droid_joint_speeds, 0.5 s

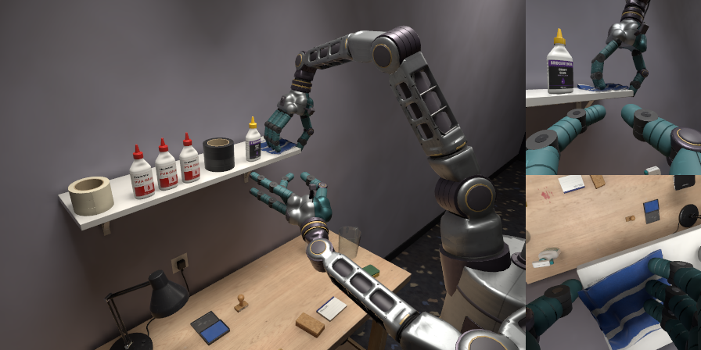R joints 35 12 -70 82 31 75 -93, 91 -904 1585, 23 -6 -97, 94 -25 24, 99, tips 0 -64 232, 37 64 234, 0 63 234, -37 63 234. L joints -7 112 74 85 9 28 -24, 253 -685 1553, -54 -80 26, -83 56 0, 23, tips 0 27 232, 37 -164 207, 0 -24 234, -37 -164 207. Torso joints 462. Camera 1111 103 2103, -60 -68 -42, -75 66 -1

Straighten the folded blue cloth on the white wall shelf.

[-0.08, 0.05, -0.04, -0.09, -0.14, 0.05, 0.13, 0.51, 0.000, 0.000, 0.000, 0.000, -0.002, 0.002, 0.000, -0.002, 0.002, 0.000, -0.001, 0.002, 0.00, 0.00, 0.00, 0.00, 0.00, 0.00, 0.00, 0.88, 0.000, 0.000, 0.000, 0.000, 0.000, 0.000, 0.000, 0.000, 0.000, 0.000, 0.000, 0.000, 0.000]
